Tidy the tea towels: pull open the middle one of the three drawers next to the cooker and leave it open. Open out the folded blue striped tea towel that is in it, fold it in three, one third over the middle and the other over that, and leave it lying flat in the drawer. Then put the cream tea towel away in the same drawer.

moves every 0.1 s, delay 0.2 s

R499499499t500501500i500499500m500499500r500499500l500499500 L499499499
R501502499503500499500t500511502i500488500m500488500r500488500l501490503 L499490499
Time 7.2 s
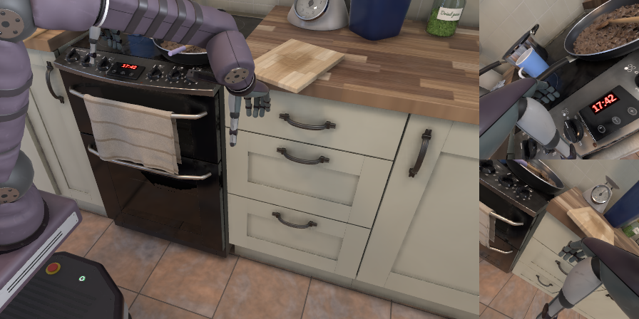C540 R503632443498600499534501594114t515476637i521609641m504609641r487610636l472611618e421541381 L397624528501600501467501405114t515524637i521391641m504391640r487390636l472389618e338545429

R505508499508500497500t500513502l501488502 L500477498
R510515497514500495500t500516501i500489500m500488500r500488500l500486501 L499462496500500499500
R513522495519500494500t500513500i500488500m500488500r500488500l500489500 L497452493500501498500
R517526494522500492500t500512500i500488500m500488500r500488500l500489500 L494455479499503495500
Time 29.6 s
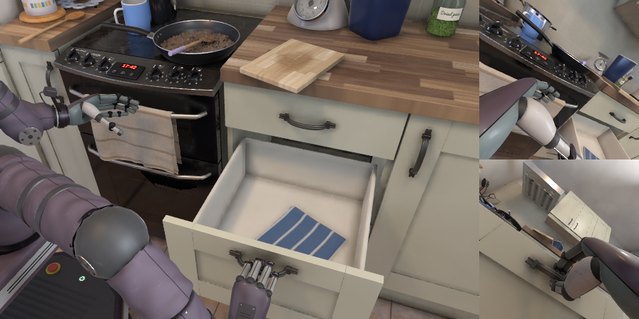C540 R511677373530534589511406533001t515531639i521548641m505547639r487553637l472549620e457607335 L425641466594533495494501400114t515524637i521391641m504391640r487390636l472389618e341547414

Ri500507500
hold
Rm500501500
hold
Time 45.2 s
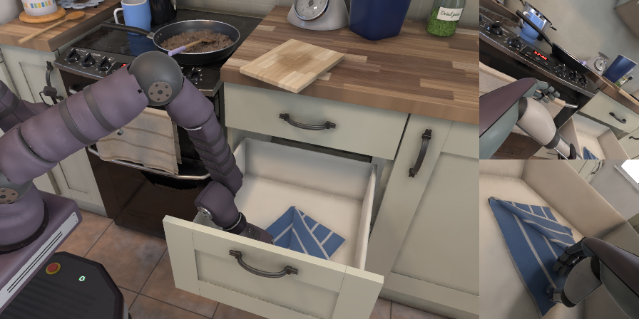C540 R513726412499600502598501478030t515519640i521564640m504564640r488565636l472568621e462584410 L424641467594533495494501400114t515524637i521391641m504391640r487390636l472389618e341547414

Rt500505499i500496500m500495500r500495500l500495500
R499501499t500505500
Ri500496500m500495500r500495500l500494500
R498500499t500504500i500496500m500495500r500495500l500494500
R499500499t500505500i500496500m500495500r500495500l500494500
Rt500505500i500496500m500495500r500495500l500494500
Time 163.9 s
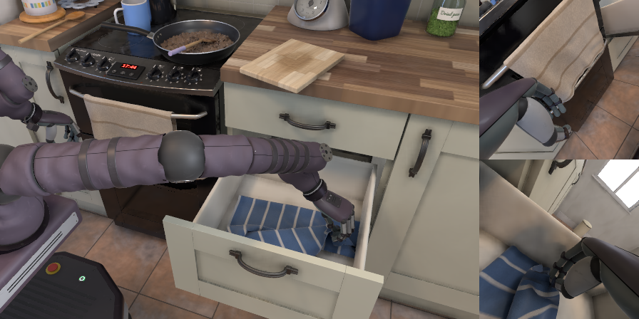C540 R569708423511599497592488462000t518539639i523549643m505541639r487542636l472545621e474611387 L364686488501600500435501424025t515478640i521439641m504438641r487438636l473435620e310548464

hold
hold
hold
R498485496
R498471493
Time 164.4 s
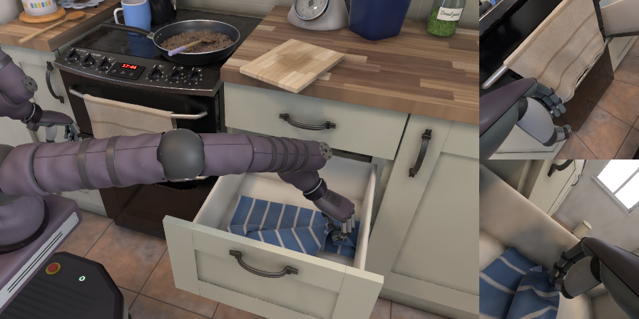C540 R569707423512599497592488463000t518539639i523549643m505541639r487542636l472545621e474610387 L364686488501600500435501424025t515478640i521439641m504438641r487438636l473435620e310548464

R498458489
R497454487
R496455483
R494459480
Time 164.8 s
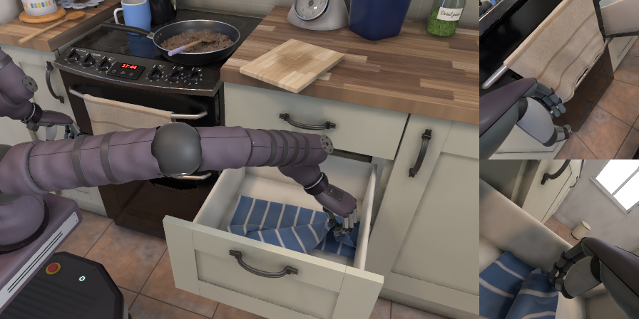C540 R569697421512599497592488463000t518539639i523549643m505541639r487542636l472545621e472603383 L364686488501600500435501424025t515478640i521439641m504438641r487438636l473435620e310548464

R493471476
R492484476
R492500476
R492509479
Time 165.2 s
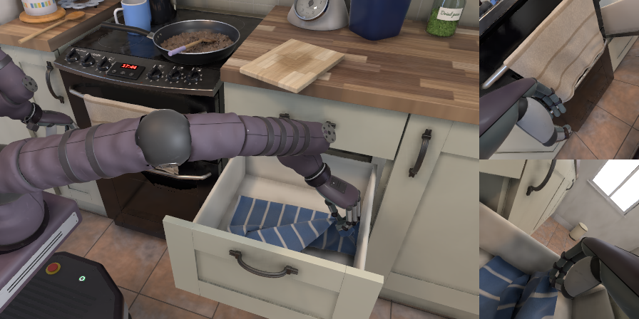C540 R567688415512599497592488463000t518539639i523549643m505541639r487542636l472545621e470595379 L364686488501600500435501424025t515478640i521439641m504438641r487438636l473435620e310548464

R494510485
hold
hold
hold
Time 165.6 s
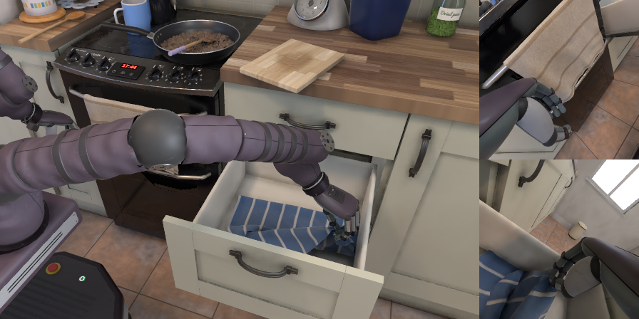C540 R565690409512599497592488463000t518539639i523549643m505541639r487542636l472545621e469592375 L364686488501600500435501424025t515478640i521439641m504438641r487438636l473435620e310548464

hold
hold
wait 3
R498507498500499499500
R498516496500497499500
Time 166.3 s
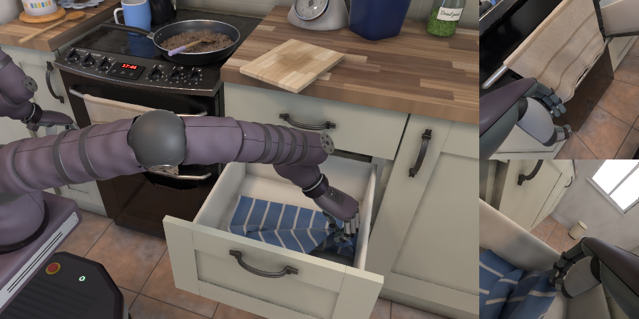C540 R565690409512599497592488463000t518539639i523549643m505541639r487542636l472545621e469593375 L364686488501600500435501424025t515478640i521439641m504438641r487438636l473435620e310548464

R498521498499495499500e503512496
R499518502499492498500
R501510512499488496500
R504503521499483494500
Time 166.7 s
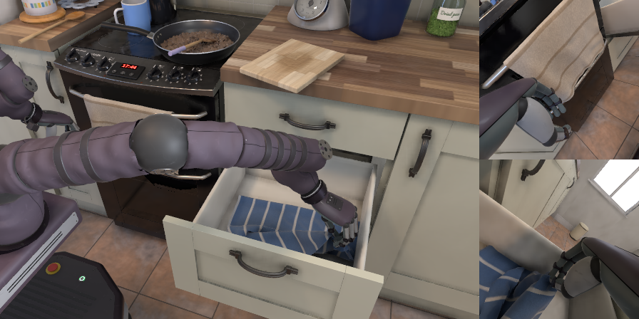C540 R565696408513599497593487467000t518539639i523549643m505541639r487542636l472545621e469595374 L364686488501600500435501424025t515478640i521439641m504438641r487438636l473435620e310548464

R507499528499480492500
R510500532499478491500
R511504535500478490500
R511509536501478490500
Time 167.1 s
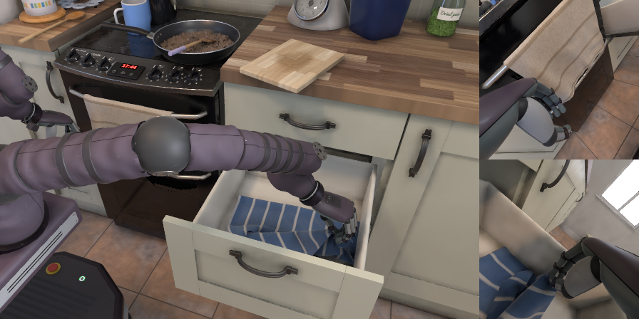C540 R568697416520598499597480486000t518539639i522549643m505541639r487542636l472545621e470596375 L364686488501600500435501424025t515478640i521439641m504438641r487438636l473435620e310548464

R511513537502478490500
R509515538502479490500e507526505
R509518535502481491500
R507521532502484492500
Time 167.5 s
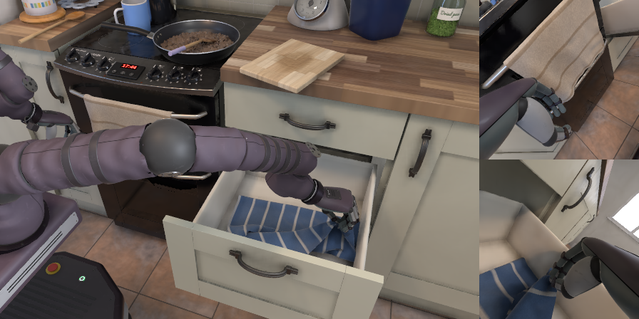C540 R572699427529596504596471506000t518539639i522549643m505541639r487542636l472545621e471599378 L364686488501600500435501424025t515478640i521439641m504438641r487438636l473435620e310548464

R507523527502487494500
R505524525502489495500
R505525522501491496500
R504525520501493497500
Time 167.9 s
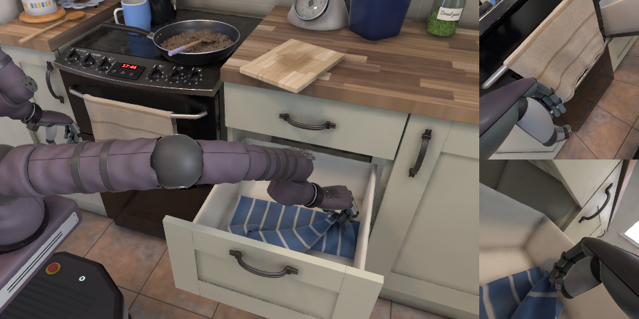C540 R575706437534593511591464521000t518539639i522549643m505541639r487542636l472545621e473608380 L364686488501600500435501424025t515478640i521439641m504438641r487438636l473435620e310548464

R504524516
R504522512
R503520509
R502518507500499499500
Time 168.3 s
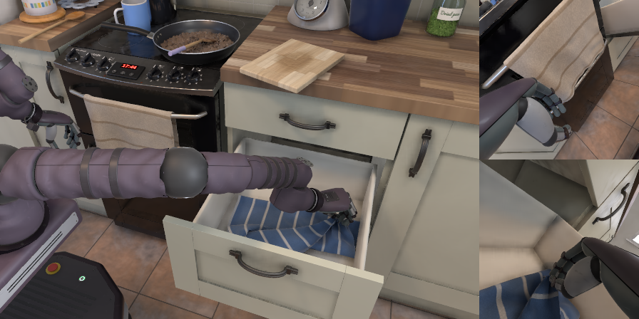C540 R576715444536592515588461528000t518539639i522549643m505541639r487542636l472545621e474619384 L364686488501600500435501424025t515478640i521439641m504438641r487438636l473435620e310548464

R501513504
hold
hold
hold
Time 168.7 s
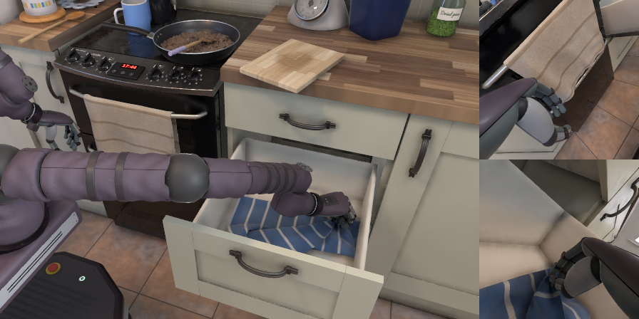C540 R577720446536592515587461529000t518539639i522549643m505541639r487542636l472545621e474625387 L364686488501600500435501424025t515478640i521439641m504438641r487438636l473435620e310548464

hold
Rt500527487i496478488m499495496r500502500l500502500
Rt498510495i498493494m499506500r499510501l500510501
Rt497488500i500514499m499520501r499519501l499521501
Rt498477501i500516499m500525502r499522501l500522500
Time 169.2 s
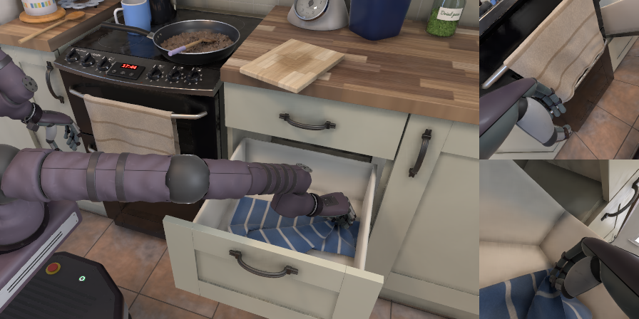C540 R577720446536592515587461528000t517539639i521550643m504541639r487544636l472546621e474625387 L364686488501600500435501424025t515478640i521439641m504438641r487438636l473435620e310548464

Rt497473502i499516498m501522502r501513499l501514499
Rt499487501i499507499m501509501r501507499
Rt500497500m500502500
hold
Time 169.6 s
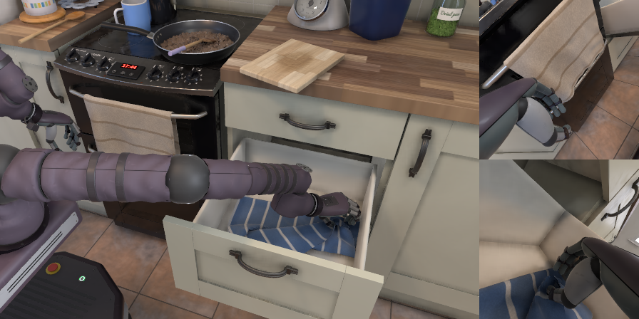C540 R577720446537592515587461528037t515516639i521567640m504568640r487566636l472570621e474625387 L364686488501600500435501424025t515478640i521439641m504438641r487438636l473435620e310548464

R498494500
R497483500e500489494
R494473498500501501500
R490467496501503502500
R483469492501506503500
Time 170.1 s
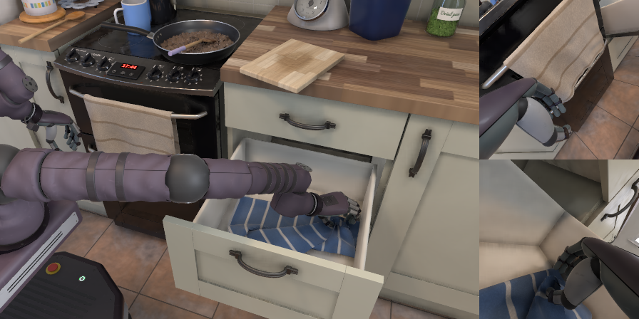C540 R577719446537592515587461529037t515516639i520568641m504568640r487568636l473570621e474624386 L364686488501600500435501424025t515478640i521439641m504438641r487438636l473435620e310548464

R474475484501511506500
R465480478500516508500
R460484473500520510500e493463484
R457485470500522511500
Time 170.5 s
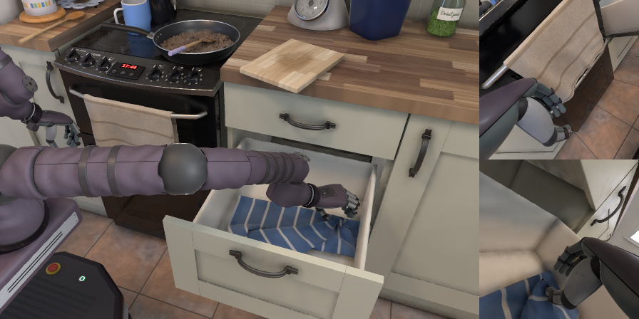C540 R572709443534593514591464521037t515516639i520568641m504568640r487568636l473570621e473610381 L364686488501600500435501424025t515478640i521439641m504438641r487438636l473435620e310548464

R454485469500522511500
R452485469500522511500
R451489470500522511500
R450495470500522512500e491476488
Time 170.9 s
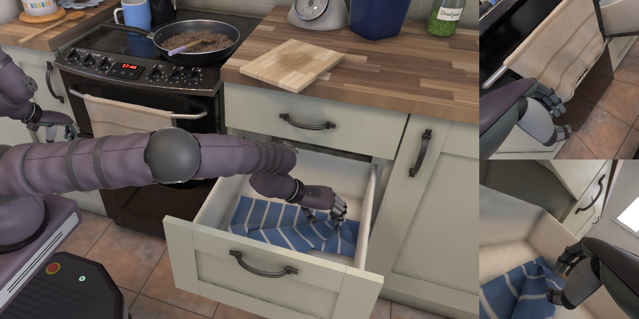C540 R558705434527596507596473500037t515516639i520568641m504568640r487568636l473570621e471599376 L364686488501600500435501424025t515478640i521439641m504438641r487438636l473435620e310548464

R447503471501521511500e493483488
R447509471501521511500e494488489
R448514471500520510500e495492490
R451516470500519510500e497497491
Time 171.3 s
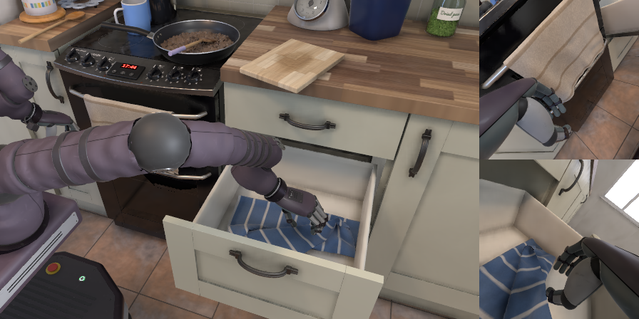C540 R542704424517599503596485477037t515516639i520568641m504568640r487568636l473570621e468592372 L364686488501600500435501424025t515478640i521439641m504438641r487438636l473435620e310548464

R452518470500519510500e498499490
R455517472500518509500e498500490
R460514475500516508500
R468511481500512507500
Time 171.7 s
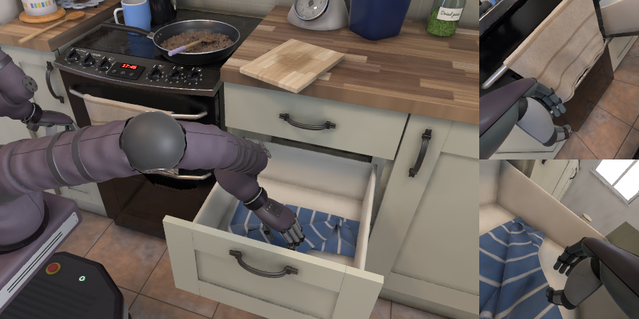C540 R526710415507600501590494458037t515516639i520568641m504568640r487568636l473570621e467591369 L364686488501600500435501424025t515478640i521439641m504438641r487438636l473435620e310548464

R480505488500508504500
R490502494
hold
hold
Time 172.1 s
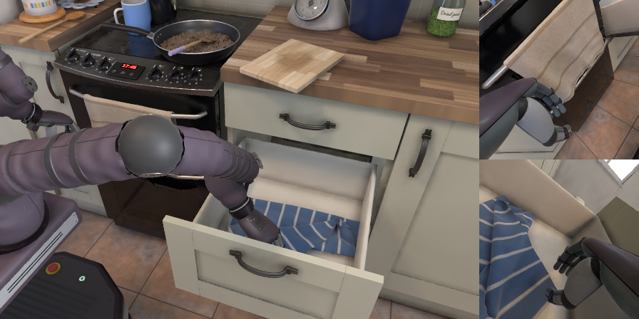C540 R517713409501600501584500446037t515516639i520568641m504568640r487568636l473571621e466591368 L364686488501600500435501424025t515478640i521439641m504438641r487438636l473435620e310548464

hold
hold
R496507498
R494516496
R492523494
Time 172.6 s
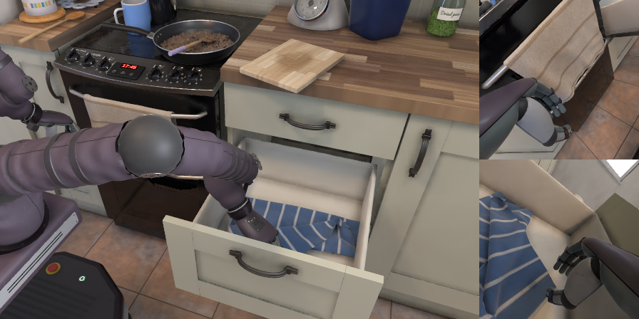C540 R516714408500600501584500445037t515516639i520568641m504568640r487568636l473571621e467591368 L364686488501600500435501424025t515478640i521439641m504438641r487438636l473435620e310548464

R492526494
R494523495
R496519496e505517498
R497514497
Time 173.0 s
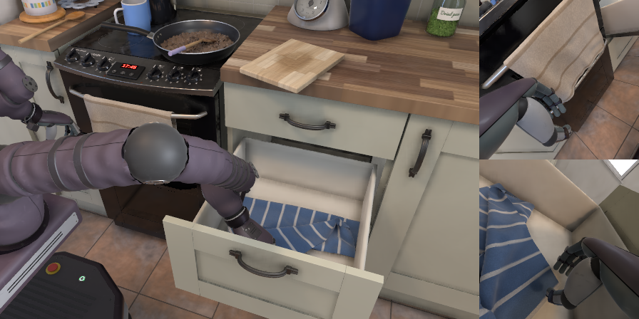C540 R514721407500600501584500445037t515516639i520568641m504568640r487568636l473570621e468596368 L364686488501600500435501424025t515478640i521439641m504438641r487438636l473435620e310548464

R498511498
hold
R499503499
hold
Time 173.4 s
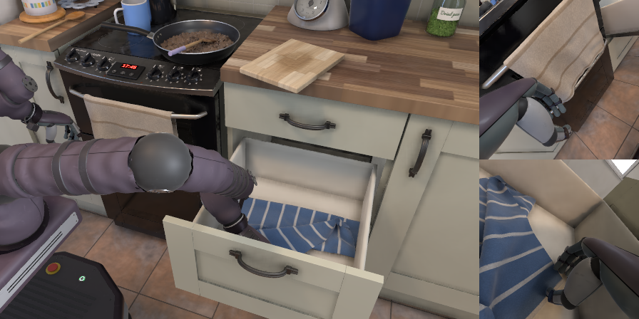C540 R513726406500600501584500446037t515516639i520568641m504568640r487568636l473570621e469599368 L364686488501600500435501424025t515478640i521439641m504438641r487438636l473435620e310548464

Rt500501500i501500500
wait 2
Rt500505500i500495500m500495500r500495500l500495500
R499501500499500498500
R499502500498500497500i500495500m500495500r500495500l500495500
Rt500504500i500495500m500495500r500495500l500494500
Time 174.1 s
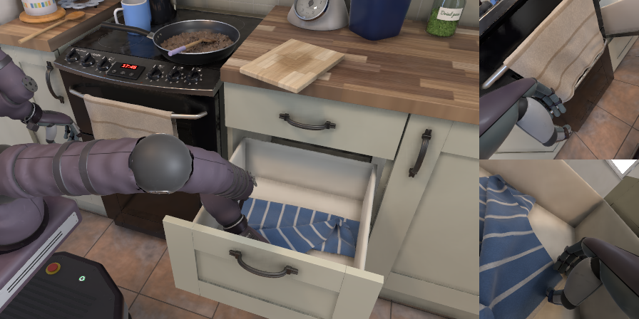C540 R513726406500600501584500445032t515518639i521565641m504565640r487565636l473568621e470599368 L364686488501600500435501424025t515478640i521439641m504438641r487438636l473435620e310548464

R499501499i500495500m500495500r500495500l500494500
Ri500495500m500495500r500495500l500494500
Rt501504500i500495500m500495500r500495500l500494500
Rt501504500i500495500m500495500r500495500l500494500
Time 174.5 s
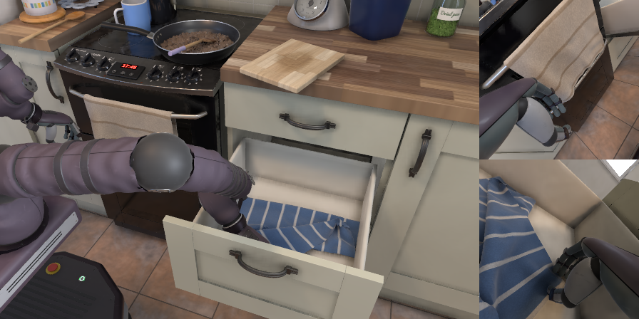C540 R513726406502600500584498446023t514520639i521558641m504559640r487559636l473560621e470600369 L364686488501600500435501424025t515478640i521439641m504438641r487438636l473435620e310548464

Rt500504500i500494500m500495500r500495500l500494500
R499501499t500499500i500494500m500495500r500495500l500494500
Ri500494500m500495500r500495500l500494500
Ri500494500m500495500r500495500l500494500
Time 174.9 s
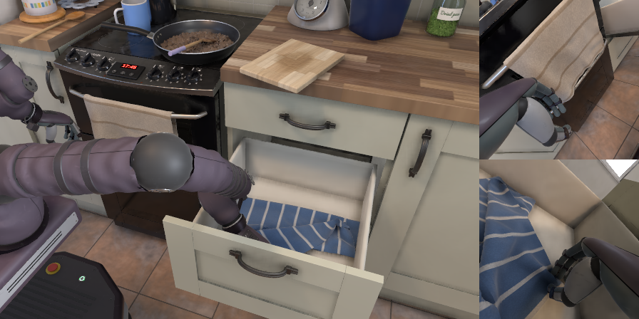C540 R513726406503600500584498446014t515523639i521551641m504552640r487552636l473552621e470600369 L364686488501600500435501424025t515478640i521439641m504438641r487438636l473435620e310548464

Ri500494500m500495500r500495500
Ri500495500m500495500r500494500
Rt500502501i500499500m500499500
Rt501515498i499494497m500497498
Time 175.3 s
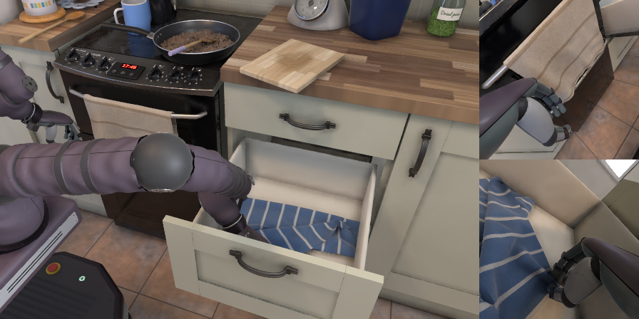C540 R514726406503600499584497445009t515522639i521544641m504546641r487547636l473546621e470600369 L364686488501600500435501424025t515478640i521439641m504438641r487438636l473435620e310548464

Rt502527493i497487493m501494496
Rt503534488i496483491m501491496
R499500499
R499497500m500492496
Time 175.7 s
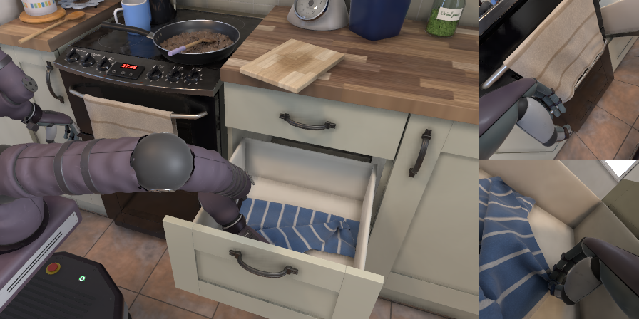C540 R513726406503600499584497446000t514528639i520542640m505542639r487542636l473545621e470600369 L364686488501600500435501424025t515478640i521439641m504438641r487438636l473435620e310548464

R500492500t504531487m500490495
R501486502500499500500t504531488
R501479503501498500500
R500475506501496501500t505531488
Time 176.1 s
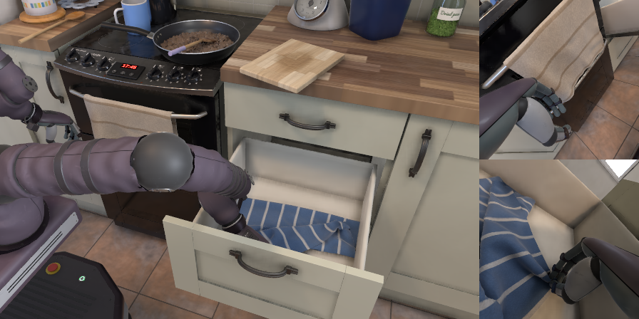C540 R513725406503600499584497445000t514531639i522540640m504542640r487542636l473545621e470599369 L364686488501600500435501424025t515478640i521439641m504438641r487438636l473435620e310548464

R498471509501494502500
R496468512501492502500e490474497
R495467513501491502500e489474496
R496470511502492502500
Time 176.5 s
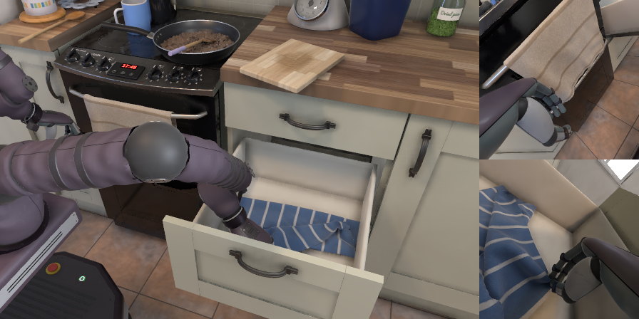C540 R514718408502600500586499449000t514532639i522541641m504543640r487542636l473545621e467591369 L364686488501600500435501424025t515478640i521439641m504438641r487438636l473435620e310548464

R497479507i495484490
hold
R498495502500499500500
hold
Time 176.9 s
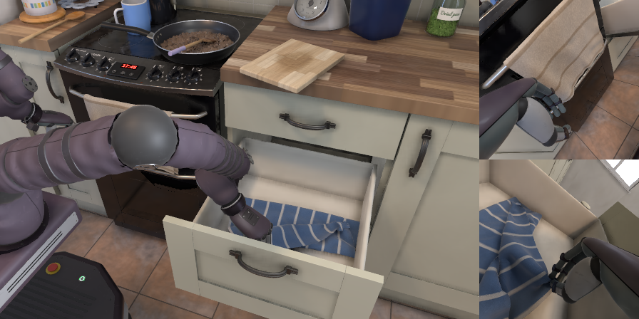C540 R513709412500600502590501456000t514532639i522541641m504543640r487542636l473545621e464585368 L364686488501600500435501424025t515478640i521439641m504438641r487438636l473435620e310548464

hold
hold
R497492509501496501500
R495486519502491502500
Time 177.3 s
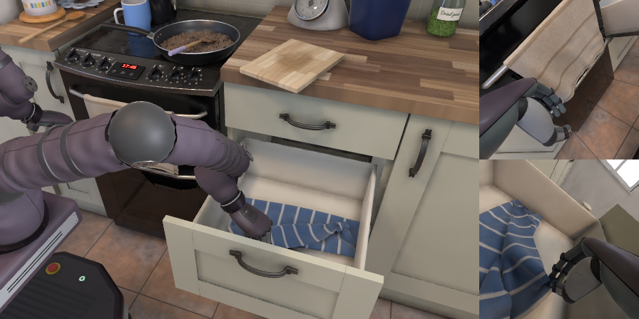C540 R512709412500600502590501457000t514532639i522541641m504543640r487542636l473545621e464585368 L364686488501600500435501424025t515478640i521439641m504438641r487438636l473435620e310548464

R494481528503486502500
R495480534504484503500
R495481538504483503500
R495483541505483503500e498495503
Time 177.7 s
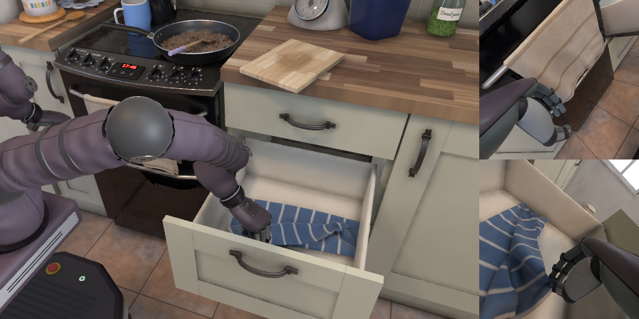C540 R511705418498600503594503465000t514532639i522541641m504543640r487542636l473545621e463581369 L364686488501600500435501424025t515478640i521439641m504438641r487438636l473435620e310548464

R494487543505482503500e501500504
R493491544504482503500e504505505
R493497545504482503500e507511507
R494502545504482503500
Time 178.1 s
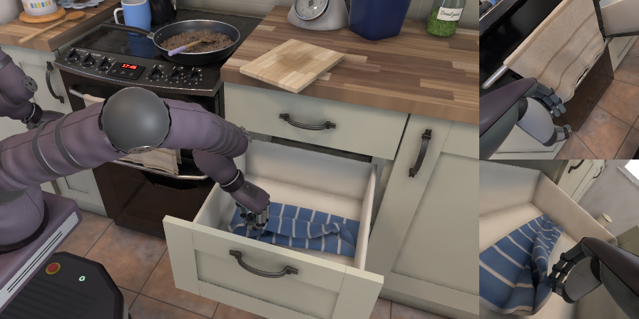C540 R510701431493600507598508484000t514532639i522541641m504543640r487542636l473545621e463580371 L364686488501600500435501424025t515478640i521439641m504438641r487438636l473435620e310548464

R496508544505483503500
R497512543504483503500
R498515542504485503500
R499516540504486502500e514531514
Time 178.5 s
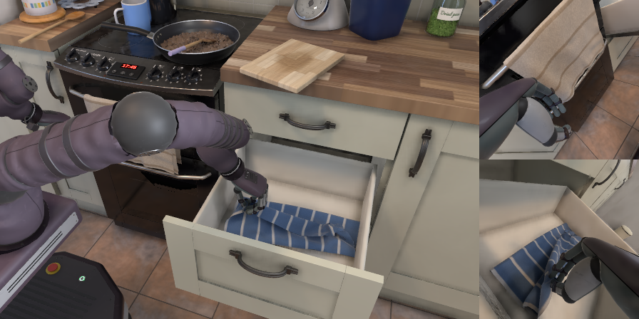C540 R508701444489599509599511501000t514532639i522541641m504543640r487542636l473545621e465584373 L364686488501600500435501424025t515478640i521439641m504438641r487438636l473435620e310548464

R500518535503489502500
R501519530503491501500
R501521526502493501500
R501522523502494500500
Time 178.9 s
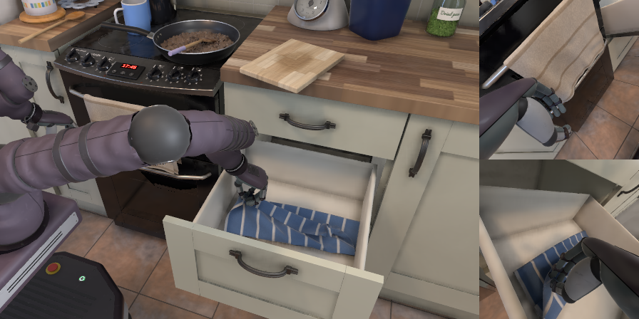C540 R508707459484598510597514518000t514532639i522541641m504543640r487542636l473545621e470595378 L364686488501600500435501424025t515478640i521439641m504438641r487438636l473435620e310548464

R500521519
R499520514501498500500
R499519510
R499517507
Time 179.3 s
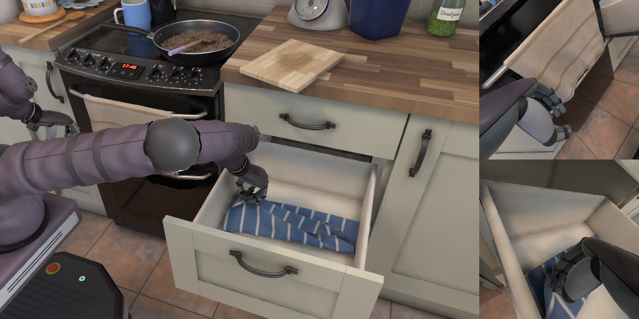C540 R508714465482598511596515524000t514532639i522541641m504543640r487542636l473545621e472601382 L364686488501600500435501424025t515478640i521439641m504438641r487438636l473435620e310548464

R499512505
hold
hold
hold
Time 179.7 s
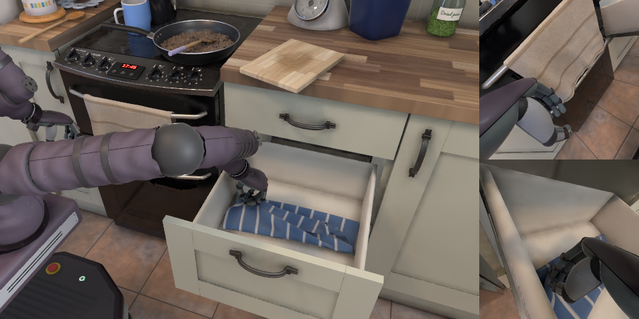C540 R508719468482598511596515524000t514532639i522541641m504543640r487542636l473545621e473606385 L364686488501600500435501424025t515478640i521439641m504438641r487438636l473435620e310548464

hold
Rm501490495
Rt503521492i497492494m501497497r500505500l499505500
Rt502503498i500510499m501511499r500513500l499512500
Rt501489501i500517500m501515500r500514500l500516500
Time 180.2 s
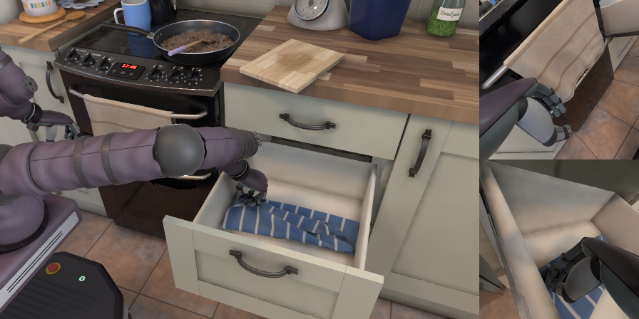C540 R508720468482598511596515524000t514533639i522542641m503543640r487543636l473546621e473606385 L364686488501600500435501424025t515478640i521439641m504438641r487438636l473435620e310548464

Rt501485502i499519500m500515500r500516500
Rt500486502m500512501l501508500
Rt500495500i499505500m500506500l500505500
hold
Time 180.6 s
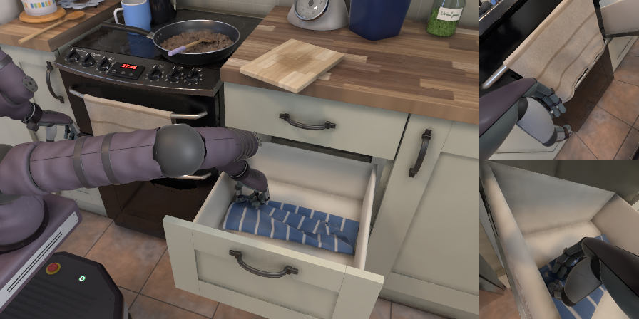C540 R508720468482598511596515524027t515521640i521563640m504562640r487563636l473563621e473606385 L364686488501600500435501424025t515478640i521439641m504438641r487438636l473435620e310548464

R500497500t500501500
R500488499e499496495
R502478498e498490493
R505472494499498499500
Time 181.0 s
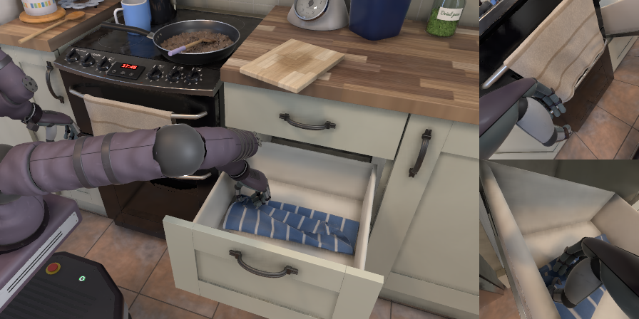C540 R508719468482598511596515524029t515520639i521564640m504564640r487564636l472566621e473606385 L364686488501600500435501424025t515478640i521439641m504438641r487438636l473435620e310548464

R509470490499497497500
R516471481497494494500
R522473474496491492500
R527474468496489490500
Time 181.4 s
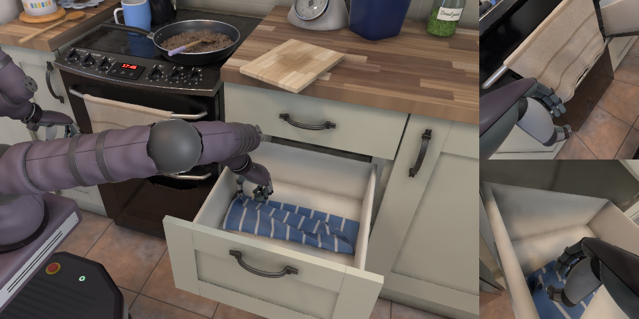C540 R511711466484598510596513527028t515521639i521564640m504564640r487564636l472566621e471600381 L364686488501600500435501424025t515478640i521439641m504438641r487438636l473435620e310548464

R529476466495488490500e491480478
R528478468496489490500e492484480
R525482473496491492500e494489484
R517488482497494494500
